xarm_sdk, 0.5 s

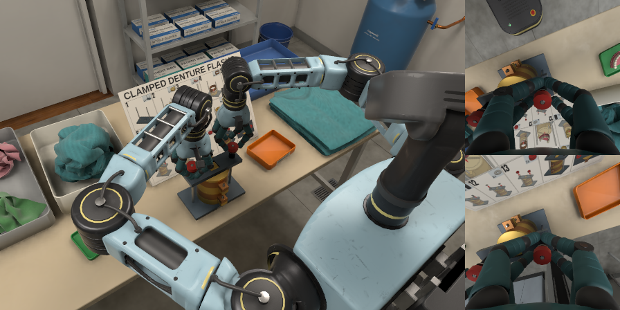R 505 -72 183, 0 0 -100, -36 -93 0, 0, tips 19 -10 127, 19 6 126, -19 20 131, -19 -21 131. L 478 74 182, 0 0 -100, 39 92 0, 0, tips 19 8 128, 19 -5 126, -19 -20 131, -19 20 131. Base. Camera -21 401 900, 50 -46 -74, -62 -78 7
right.set_servo_cartesian([504.8, -72.1, 182.8, 179.8, 0.1, -21.0])
right.set_gripper_position(0)
right.move_thumb(18.6, -10.5, 127.2)
right.move_index(18.6, 5.6, 125.6)
right.move_middle(-18.6, 20.1, 130.8)
right.move_ring(-18.6, -21.0, 130.5)
left.set_servo_cartesian([477.5, 73.7, 182.3, 179.9, 0.2, 157.0])
left.set_gripper_position(0)
left.move_thumb(18.6, 7.9, 127.8)
left.move_index(18.6, -4.6, 126.4)
left.move_middle(-18.6, -19.9, 131.1)
left.move_ring(-18.6, 20.4, 131.0)
base.move(0.0, 0.0, 0.0)

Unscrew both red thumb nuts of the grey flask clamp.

right.set_servo_cartesian([507.5, -62.2, 183.0, 179.9, 0.2, 11.5])
right.move_thumb(18.6, -10.6, 127.5)
right.move_index(18.6, 5.2, 125.1)
right.move_middle(-18.6, 3.1, 124.3)
right.move_ring(-18.6, -4.6, 124.6)
left.set_servo_cartesian([475.4, 63.3, 182.8, 180.0, 0.0, 189.5])
left.move_thumb(18.6, 4.2, 126.1)
left.move_index(18.6, 1.4, 123.5)
left.move_middle(-18.6, 1.3, 122.5)
left.move_ring(-18.6, 0.9, 123.4)
base.move(0.0, 0.1, 0.0)
